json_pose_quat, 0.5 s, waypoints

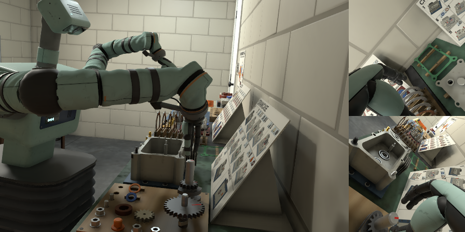R 584 -129 1016, 0 -1 -100, 2 100 -1, 40, tips 13 13 104, 20 66 105, 5 66 105. L 353 423 1132, 0 0 -100, -99 -16 0, 81, tips 13 10 103, 18 -89 104, 3 -90 105. Camera 741 -872 1241, -26 95 -18, 96 28 6
{"right": {"position": [0.584, -0.129, 1.016], "rotation": [0.001, -0.010, -1.000, 0.004], "gripper": 0.040, "thumb": [0.013, 0.013, 0.104], "index": [0.020, 0.066, 0.105], "middle": [0.005, 0.066, 0.105]}, "left": {"position": [0.353, 0.423, 1.132], "rotation": [0.001, 0.760, -0.649, 0.001], "gripper": 0.081, "thumb": [0.013, 0.010, 0.103], "index": [0.018, -0.089, 0.104], "middle": [0.003, -0.090, 0.105]}}

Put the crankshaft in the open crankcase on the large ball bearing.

{"right": {"position": [0.584, -0.129, 0.981], "rotation": [0.002, -0.010, -1.000, 0.000], "gripper": 0.041}}
